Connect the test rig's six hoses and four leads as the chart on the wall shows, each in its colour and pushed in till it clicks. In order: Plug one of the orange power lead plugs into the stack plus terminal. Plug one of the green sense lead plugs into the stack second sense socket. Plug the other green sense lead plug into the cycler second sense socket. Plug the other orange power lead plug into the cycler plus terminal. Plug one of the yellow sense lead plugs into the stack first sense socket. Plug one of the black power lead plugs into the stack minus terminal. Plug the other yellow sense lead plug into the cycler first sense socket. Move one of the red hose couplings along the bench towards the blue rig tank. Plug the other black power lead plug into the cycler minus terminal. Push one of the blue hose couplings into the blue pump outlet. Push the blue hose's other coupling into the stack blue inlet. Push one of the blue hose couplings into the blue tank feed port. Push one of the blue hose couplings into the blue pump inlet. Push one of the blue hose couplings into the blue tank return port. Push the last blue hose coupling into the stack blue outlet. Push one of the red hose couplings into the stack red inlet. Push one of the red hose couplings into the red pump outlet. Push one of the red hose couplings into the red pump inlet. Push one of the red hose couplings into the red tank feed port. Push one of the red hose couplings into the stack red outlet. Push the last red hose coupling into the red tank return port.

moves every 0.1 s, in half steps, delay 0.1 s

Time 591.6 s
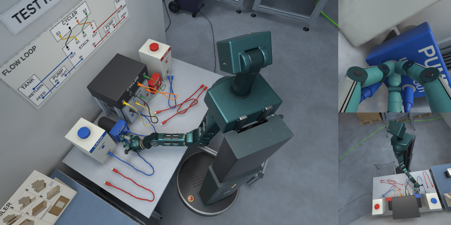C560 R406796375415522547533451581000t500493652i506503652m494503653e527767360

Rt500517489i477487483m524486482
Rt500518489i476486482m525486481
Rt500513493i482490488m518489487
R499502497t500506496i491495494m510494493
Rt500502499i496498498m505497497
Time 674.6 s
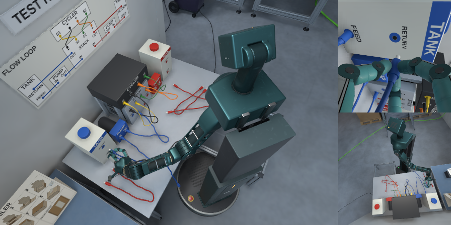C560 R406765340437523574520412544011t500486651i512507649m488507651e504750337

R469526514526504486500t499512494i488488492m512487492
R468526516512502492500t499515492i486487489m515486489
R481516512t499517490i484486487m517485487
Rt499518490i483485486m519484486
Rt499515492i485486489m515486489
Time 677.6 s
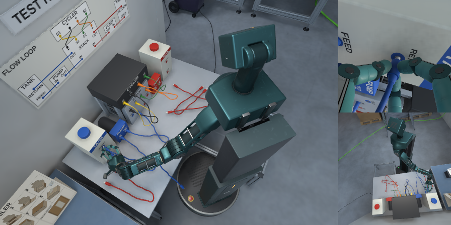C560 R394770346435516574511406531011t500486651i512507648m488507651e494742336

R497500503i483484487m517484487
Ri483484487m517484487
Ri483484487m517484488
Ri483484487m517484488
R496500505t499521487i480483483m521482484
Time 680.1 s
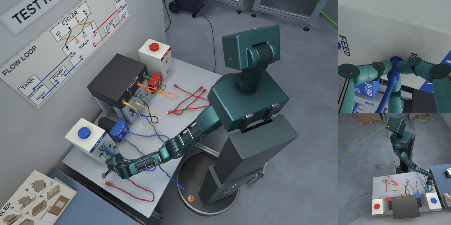C560 R393770347435517574511406531010t500487650i511507648m488507650e491740336

hold
hold
R485500512
R497500503t500518490i480489487m523487484
R497500501t500506497i493496496m508495496
Rt500499500i500500499m500500501
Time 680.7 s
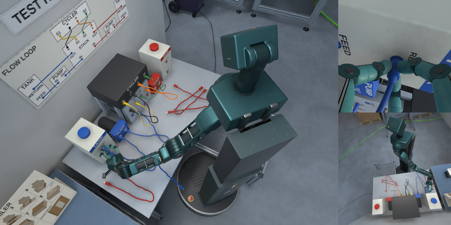C560 R393770346435517574511406531010t500487650i512507648m489507650e492741336

R497498501t500499500i501500500m499500500
Rt500499500i501501500m499501500
Rt500499499i502501500
Rm500500499
Ri501500500
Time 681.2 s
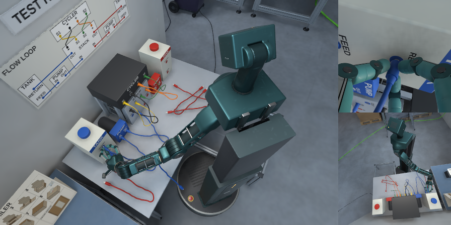C560 R393770346435517574511406531016t500483651i513508648m486508651e493741336

Ri498499500
R503498499493496495500
R503498497488492491500m501499499
R503498497487490489500
R504498495487490489500
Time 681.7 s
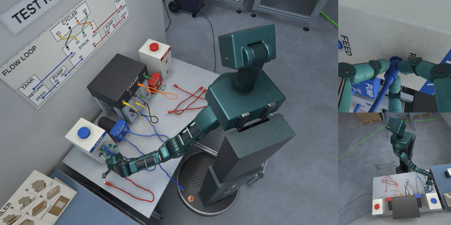C560 R393770346434522571507407536017t500482650i512507648m485509651e493742337

Rt500501500m502499498
R501500498496498499500
Rm503498498
Rt500501499
hold
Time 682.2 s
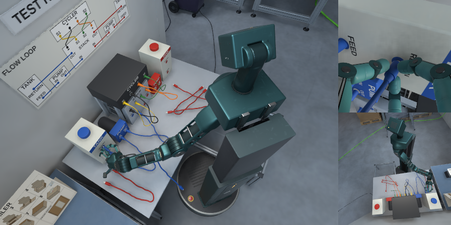C560 R393770345432530567501409542016t500483651i512507648m484509650e494743339

R502500501m504498499
R505502504501500498500t500501500
Rm504497499
Rm504498498
hold
Rt500496502i503502504m497502502
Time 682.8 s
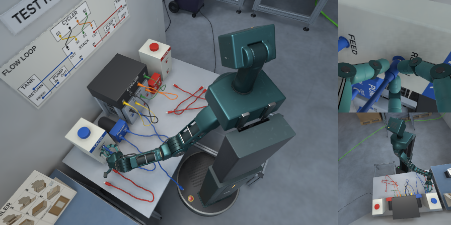C560 R394770346432530567500409541016t500482651i512507648m486508650e494743339

Rm496502503
R500500500m496502502
Ri498499501
Ri497498501
Ri496498500
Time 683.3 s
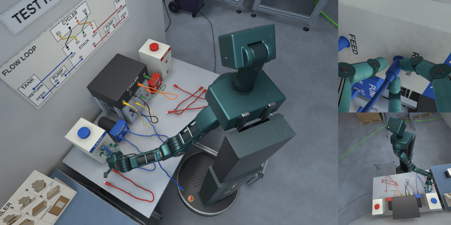C560 R394770346432530567500409541023t500479652i515509652m482510652e494743339

Ri496498500
Ri495497500
Rt500504498i495497497m505497498
Rt500506498i493496496m507496497
Rt500506498m507496497
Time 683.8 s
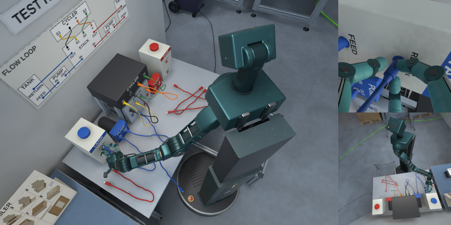C560 R394770346432530567501409541019t500479652i511506653m483510652e494743339

Rt500504499i494497497
Rt500504499i493496496m506496498
Rt500504498i492495495m507496497
Rt500505498i491495494m508495496
Rt500506497i490494494m509495495
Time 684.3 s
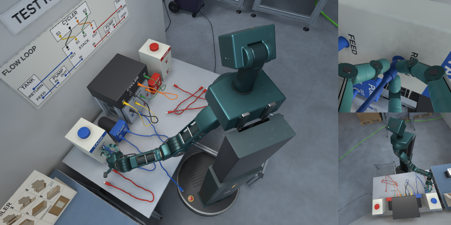C560 R394770346432530567501409541013t500483651i509505652m485509651e494743339

Rt500507497i489494493m510494494
Ri488493493m511494494
Rt500508496i487493492m512493493
Rt500509496i486492491m513493493
Rt500510495i485492490m514492492
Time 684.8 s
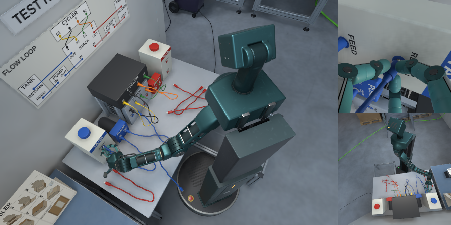C560 R394770346432530567501409541012t500484651i509505651m486508651e494743339

Ri484491490m515492492
R499500504500500500500t500511495i483491489m516491491
R492500505501498503500t500512494i482490488m517491490
R486498508502498505500t500513493m518490489
R481498510502496505500t500513493i482490487m519490488
R476498512502496505500t500514493i482490488m520489488
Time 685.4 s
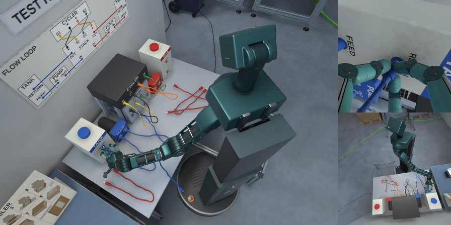C560 R393770346430528566502409540010t500485650i507504650m486508650e494743339

R473498516502496505500t500514492i483491488m521489487
R475498514t500515492i485492490m522488486
R481506510i487492489
R486506508
R493504508i489494492m518490489
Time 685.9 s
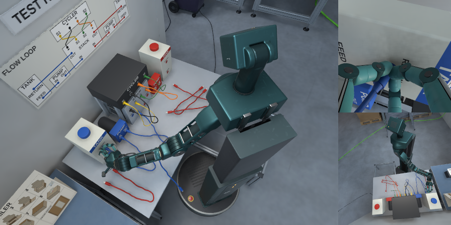C560 R390768347428524565504408539000t500488648i499499645m489506649e493742340

R494504511t500513493i488493491m518489488
R495504513
R496504516
R496508516
R496510516
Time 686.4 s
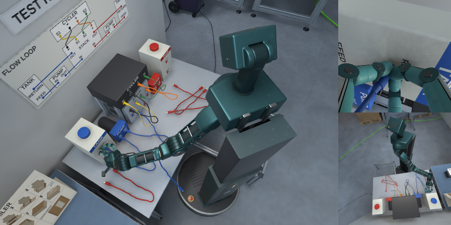C560 R390768347428525564503408539000t500488648i499499645m490506649e493743340

R495512513
R493514512
R492514510
R493512508t500511495i490494493m516491490
R494508511t500507497i495497497m512493494
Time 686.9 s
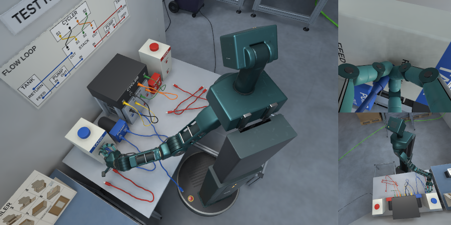C560 R390768347428524565504408539000t500488648i499499645m490506649e493743340

Rt500503499i499499500m507496497
Rt500499501i504502503m502499500
Ri505503503m501499500
Ri503502503m502499500
Rt500502500i500500501m503498499
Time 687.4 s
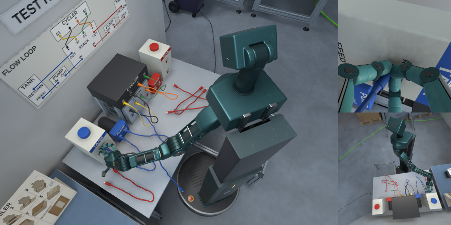C560 R390768347428525565504408539002t500487650i501501647m489506649e493743340

R497506507i498499499m504497498
R499502502t500504499i496498498m506497498
R500500500t500502499i499499499m504498499
Rt500497501i507504502m498501501
Rt500492502i515509504m493504503
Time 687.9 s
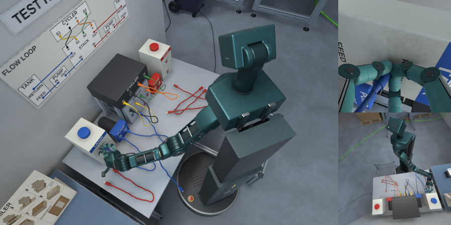C560 R390768346428525565503408539003t500487650i503501648m489506650e493743340

Rt500491502i516509504m491505503
Rt500491502i512507503m491505503
Rt500496500i512507503m494504501
Rt500499500i512507504m498501500
Ri513507504
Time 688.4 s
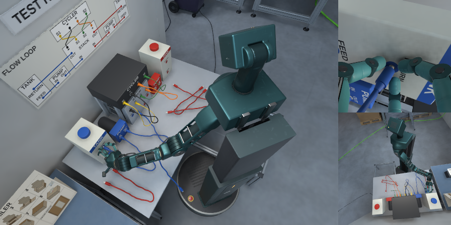C560 R390768347428525565503408539026t500476652i513508649m479512653e494743340

R500500500500502500500i513508505m501499500
R507504498499504497500i514508505
R514510497496504494500i513507505
R517510496496504494500
R511508498497504497500
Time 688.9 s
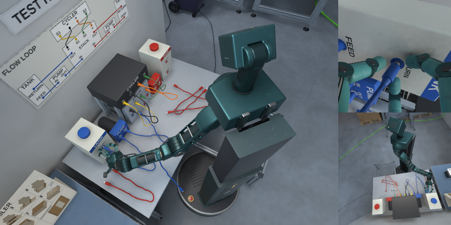C560 R393770346430528566501409541034t500477652i525514654m480512653e494744339

R505502498i498499500
Ri493496498
Ri492495498
hold
R499500502i497498499
